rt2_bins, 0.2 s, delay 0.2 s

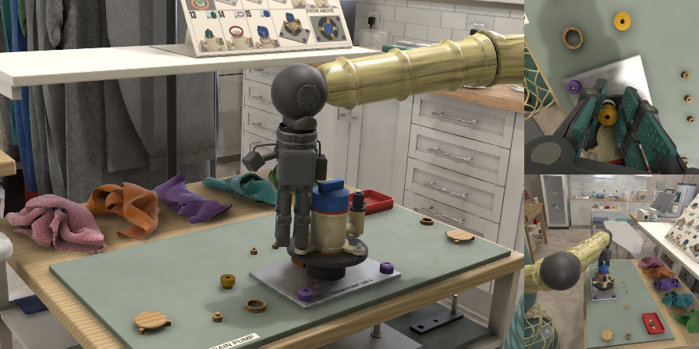R 633 -159 107, 0 0 -100, 70 -71 0, 22. Camera -42 660 533, 64 -71 -30, -73 -68 3

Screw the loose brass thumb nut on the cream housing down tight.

0 125 131 128 127 127 193 170
